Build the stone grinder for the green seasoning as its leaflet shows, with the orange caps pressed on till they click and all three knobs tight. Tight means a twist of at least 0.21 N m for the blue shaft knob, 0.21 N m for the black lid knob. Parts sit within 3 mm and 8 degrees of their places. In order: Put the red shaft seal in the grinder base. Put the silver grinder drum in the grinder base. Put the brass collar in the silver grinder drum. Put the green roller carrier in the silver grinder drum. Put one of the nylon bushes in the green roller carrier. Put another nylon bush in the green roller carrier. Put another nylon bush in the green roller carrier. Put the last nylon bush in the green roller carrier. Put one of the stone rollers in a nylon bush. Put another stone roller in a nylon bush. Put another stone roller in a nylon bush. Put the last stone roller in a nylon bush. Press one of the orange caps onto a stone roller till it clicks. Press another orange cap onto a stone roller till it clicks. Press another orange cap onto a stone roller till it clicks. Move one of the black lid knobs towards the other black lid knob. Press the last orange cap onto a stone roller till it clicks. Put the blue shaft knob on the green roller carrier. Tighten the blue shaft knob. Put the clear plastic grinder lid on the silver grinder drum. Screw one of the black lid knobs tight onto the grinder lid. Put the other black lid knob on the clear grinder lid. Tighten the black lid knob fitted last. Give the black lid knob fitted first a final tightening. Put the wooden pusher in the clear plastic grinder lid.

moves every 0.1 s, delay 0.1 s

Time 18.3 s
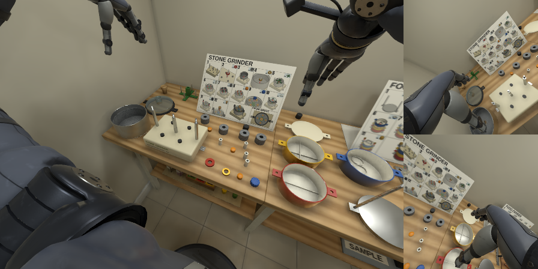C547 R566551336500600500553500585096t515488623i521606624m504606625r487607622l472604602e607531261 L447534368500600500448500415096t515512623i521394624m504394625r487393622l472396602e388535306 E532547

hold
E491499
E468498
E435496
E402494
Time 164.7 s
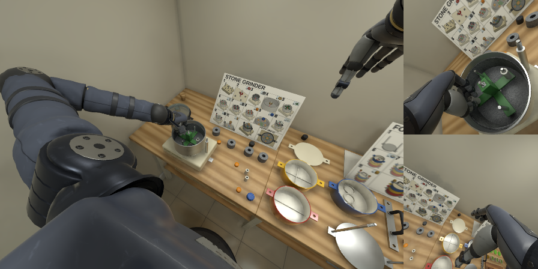C552 R580549327500600500564500577096t515488623i521606624m504606625r487607622l472604602e611530247 L474645370491599505441499420006t514467624i523448625m506443625r490457557l479458552e400554326 E540552

Lt500496499i500499500m500503499
Lt499500500i500501500m500501500
Lt500502500i500499500m500499500
Lt500503500i500497500m500497500
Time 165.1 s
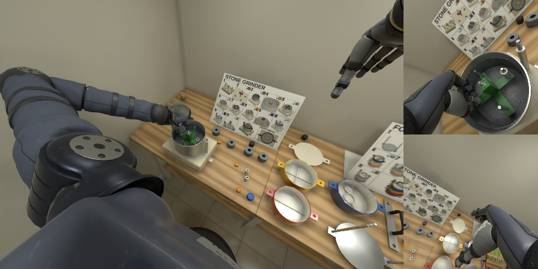C552 R580549327500600500564500577096t515488623i521606624m504606625r487607622l472604602e611530247 L474645370491599506441499420008t514467625i523447625m506442626r490457557l479458552e400554326 E540552

Lt500503500i500495500m500496500
Lt500504500i500491501m500495500r500500502l500501502
Lt501501500i500492501r500502504l500502503
Lr500500504l501502503
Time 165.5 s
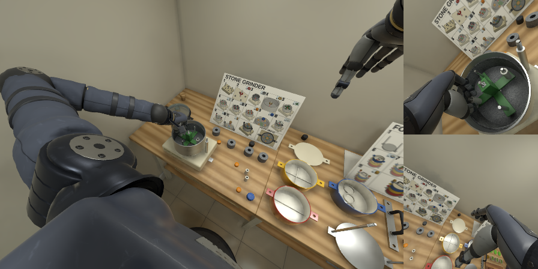C552 R580549327500600500564500577096t515488623i521606624m504606625r487607622l472604602e611530247 L474645370491599506441499420016t514471625i523442625m506438626r490457558l479459552e400554326 E540552

Li500497500r500502505l501502503
Lr500501505l501501503
Ll500500502
Ll500500502
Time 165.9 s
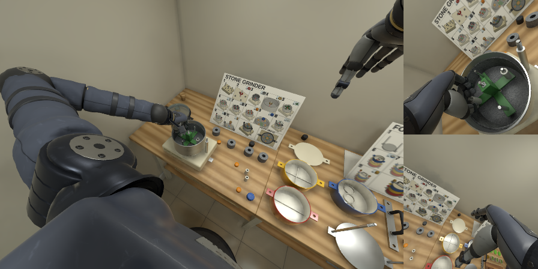C552 R580549327500600500564500577096t515488623i521606624m504606625r487607622l472604602e611530247 L474645370491599506441499420020t515471625i523436626m506436626r490460564l479462557e400554326 E540552

hold
hold
L500495500499500499500t500504500i500495500m500495500l500499501
L500488500499501498500
L500480500498502497500
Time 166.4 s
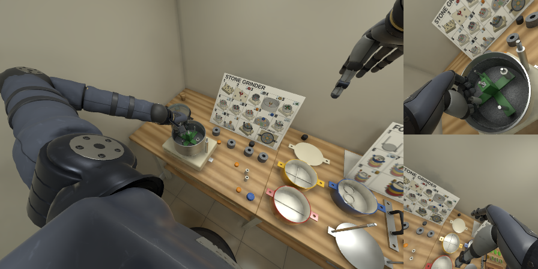C552 R580549327500600500564500577096t515488623i521606624m504606625r487607622l472604602e611530247 L474645370491600505441499420022t515472625i523435625m506435626r490459566l479461559e399554325 E540552

L500474500497503496500
L502471499497503495500
L506471497497504495500
L516479492498508497500
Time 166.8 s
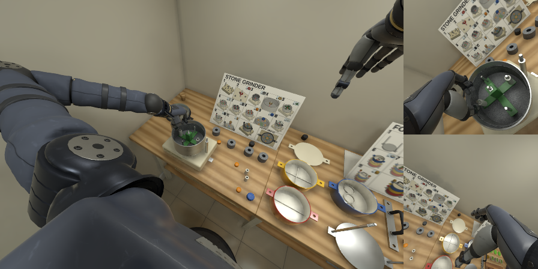C552 R580549327500600500564500577096t515488623i521606624m504606625r487607622l472604602e611530247 L475634370497600502438500422029t515475625i523431626m506431626r490459566l479461559e396549321 E540552

L525489488499513499500
L531497485499515500500
L534500484500515500500
L535500483500515500500
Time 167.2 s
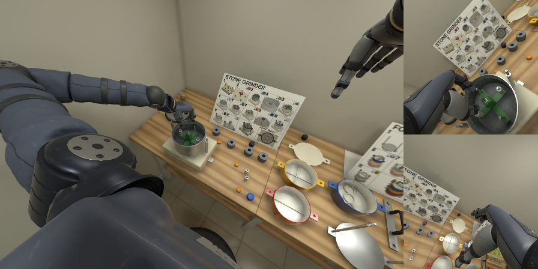C552 R580549327500600500564500577096t515488623i521606624m504606625r487607622l472604602e611530247 L485628365500600500425500433029t515475625i523431626m506431626r490459566l479461559e397550323 E540552

L535499483500514500500
L535499483500514500500
L535500483500515500500
L535500484500515500500
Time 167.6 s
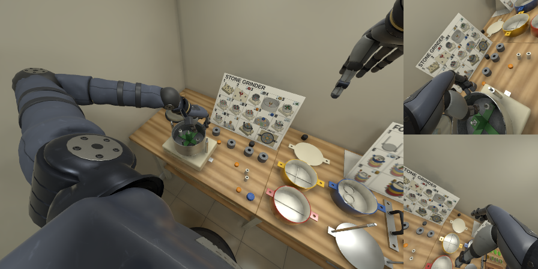C552 R580549327500600500564500577096t515488623i521606624m504606625r487607622l472604602e611530247 L500628358500600500413500451029t515475625i523431626m506431626r490459566l479461559e404558330 E540552

L535500484500514500500
L535500483500514500500e526515517
L535501483500515500500
L534501484500515499500
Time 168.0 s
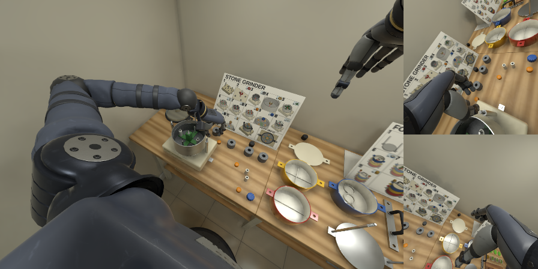C552 R580549327500600500564500577096t515488623i521606624m504606625r487607622l472604602e611530247 L517628350499600500403499475029t515475625i523431626m506431626r490459566l479461559e417567339 E540552

L533504483500514499500
L531510483500513500500
L529515483500513500500
L527519484500512500500
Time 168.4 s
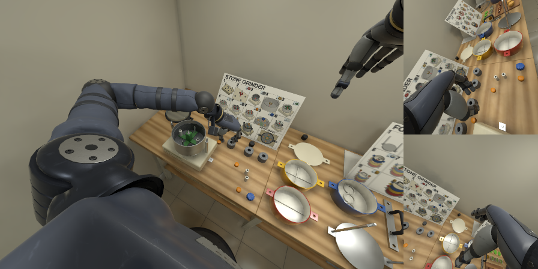C552 R580549327500600500564500577096t515488623i521606624m504606625r487607622l472604602e611530247 L530631344500600500400500493029t515475625i523431626m506431626r490459566l479461559e427573343 E540552

L526521483500512500500
L526522483500512500500
L526522484500512499500e529514503
L526522484500512499500e530513502
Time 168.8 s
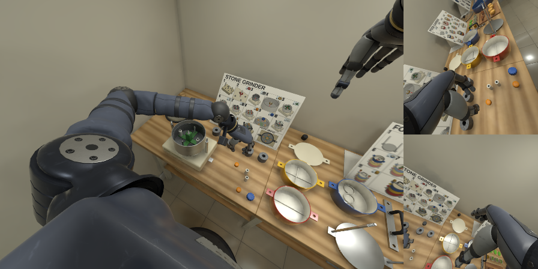C552 R580549327500600500564500577096t515488623i521606624m504606625r487607622l472604602e611530247 L542640337499600500401499512029t515475625i523431626m506431626r490459566l479461559e440581345 E540552

L526522484500511500500e531514500
L523524486500510500500
L519526488500509500500
L511527492500506499500
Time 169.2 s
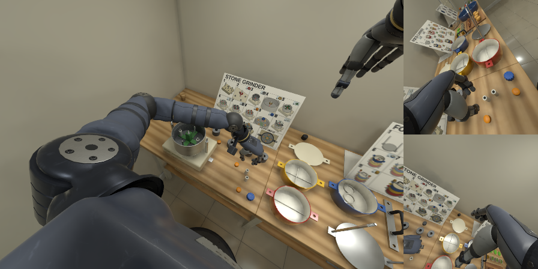C552 R580549327500600500564500577096t515488623i521606624m504606625r487607622l472604602e610530247 L553650331499600500404499529029t515475625i523431626m506431626r490459566l479461559e453587345 E540552

L505526497
L501521500
L499514500
L500506499
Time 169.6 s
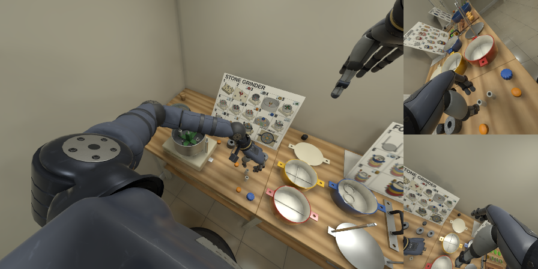C552 R580549327500600500564500577096t515488623i521606624m504606625r487607622l472604602e611530247 L556661329500600500406500534029t515475625i523431626m506431626r490459566l479461559e458593343 E540552

L500502499
hold
hold
L499501501
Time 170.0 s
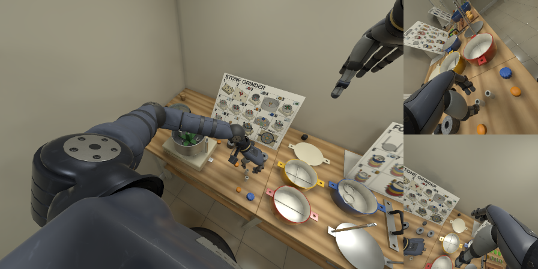C552 R580549327500600500564500577096t515488623i521606624m504606625r487607622l472604602e610530247 L556662328500600500406500534029t515475625i523431626m506431626r490459566l479461559e458593343 E540552

L498502501
L498504500
L498506500
L498508501
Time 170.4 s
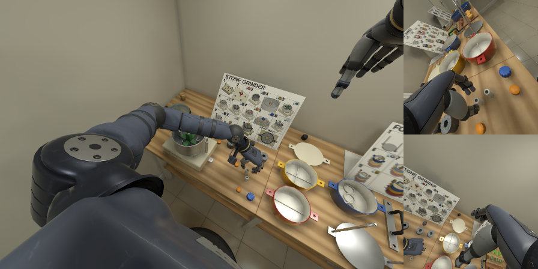C552 R580549327500600500564500577096t515488623i521606624m504606625r487607622l472604602e611530247 L555664329500600500406500534029t515475625i523431626m506431626r490459566l479461559e458593342 E540552

L498509501
L499509500
L500509500
L500506500
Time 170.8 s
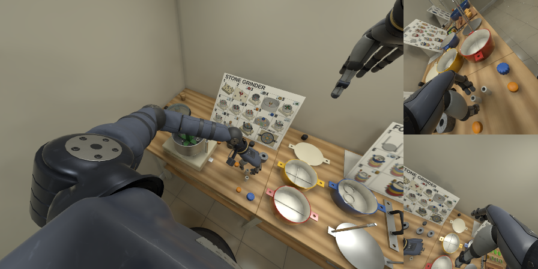C552 R580549327500600500564500577096t515488623i521606624m504606625r487607622l472604602e611530247 L555668329500600500406500534029t515475625i523431626m506431626r490459566l479461559e458595341 E540552

L500503500
L500501500
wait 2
Lt500493500i500505500m500506500
hold
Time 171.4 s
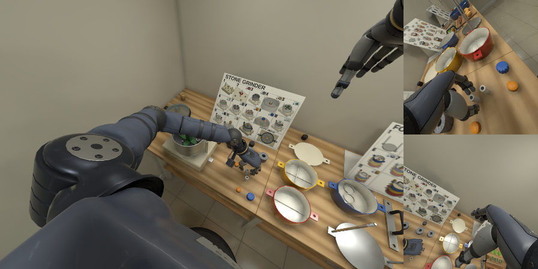C552 R580549327500600500564500577096t515488623i521606624m504606625r487607622l472604602e611530247 L555669329500600500406500534029t515475625i523431626m506431626r490459566l479461559e458596341 E540552

Lt500493500i500506500m500506500
Lt500494500i500506500m500506500
Lt500495500i500506500m500506500
Lt500495500i500506500m500506500
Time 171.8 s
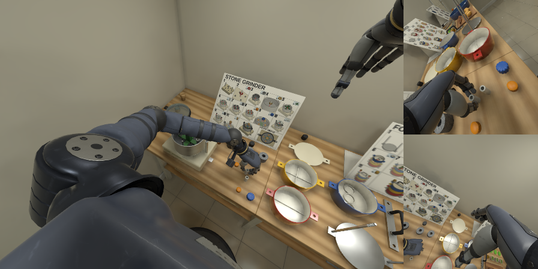C552 R580549327500600500564500577096t515488623i521606624m504606625r487607622l472604602e610530247 L555669329500600500406500534014t515467625i523438626m506439626r490459566l479461559e458596341 E540552

Lt500499499i500506499m500501499
Lt500497499i500502500m500503499
Lt501492498i500502499m500504498r500500499l500500499
Lt501489497i499502499m500505498r500500497l500500497
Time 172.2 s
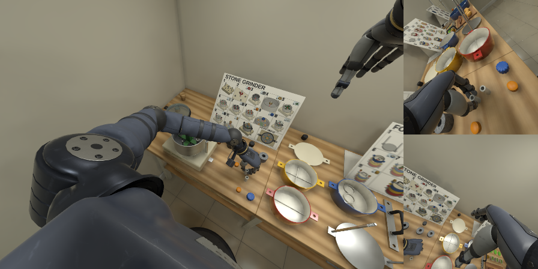C552 R580549327500600500564500577096t515488623i521606624m504606625r487607622l472604602e611530247 L555669329500600500406500534009t515466625i524443626m506442626r490459566l479461559e458596341 E540552

Lt501490497i499503498
Li499504499m500505498r500500497l501500497
Lr500500497
Li499505499l500499498
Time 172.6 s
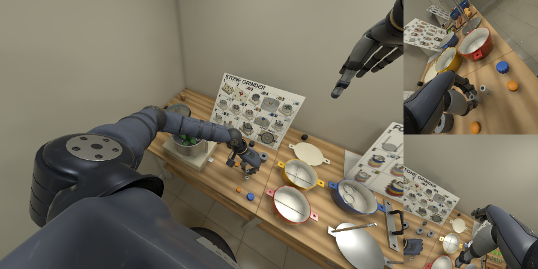C552 R580549327500600500564500577096t515488623i521606624m504606625r487607622l472604602e611530247 L555669329500600500406500534007t515464624i524442626m506442626r490459563l479461556e458596341 E540552

Li499505498r500500497l500500498
Lm500506498l500500498
Lr500499497l500499498
L500497499
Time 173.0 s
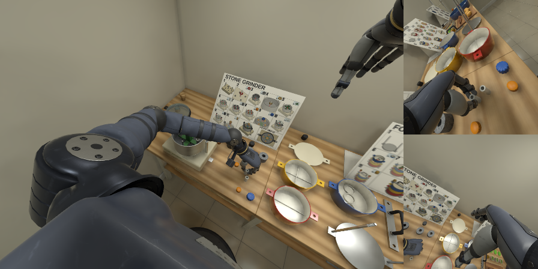C552 R580549327500600500564500577096t515488623i521606624m504606625r487607622l472604602e611530247 L555669329500600500406500534007t515464625i524442625m507442626r490460559l479460553e458596341 E540552

L500493499
L500485500r499499499l500499499
L499477500
L497471501e494484508
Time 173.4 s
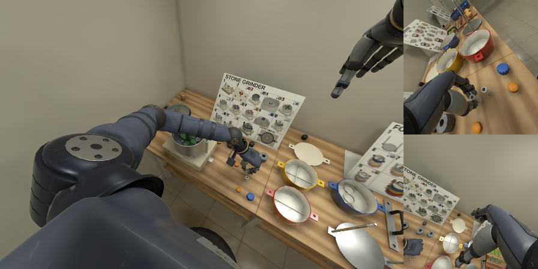C552 R580549327500600500564500577096t515488623i521606624m504606625r487607622l472604602e610530247 L555666329500600500406500534007t515464625i524442625m507442626r490458557l479459552e457594342 E540552

L494467503
L489466508
L483469513
L479471516t500490497m499506497r500499499
